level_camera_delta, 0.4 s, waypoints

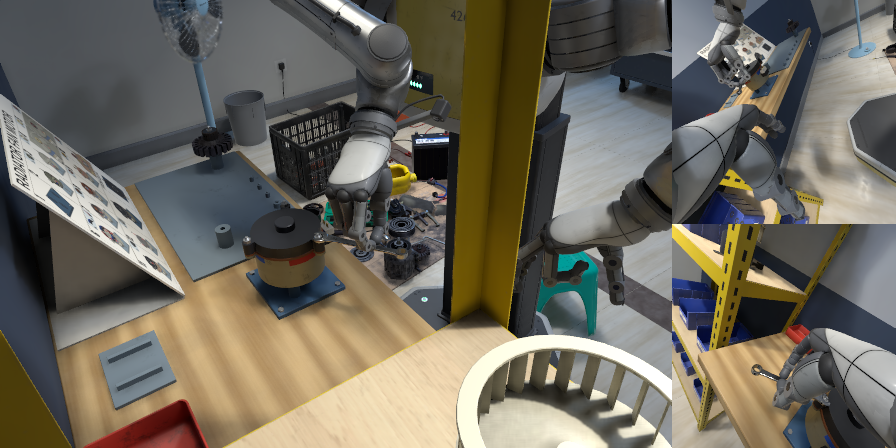R 12 445 593, 5 97 -22, -52 -16 -84, 0, tips 18 43 123, 20 60 124, 7 49 68, -11 47 61. L 267 501 549, 0 100 1, 95 0 -31, 104, tips 9 10 133, 26 -112 134, 7 -112 135, -11 -43 71. Base. Camera 553, -5 56 82, 100 8 0

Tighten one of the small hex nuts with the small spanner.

R500500500500500500500t501509496i501491495m500500500r500499501 L500500500500500500499t500500501i500500500m500499500r500500500 B500500500
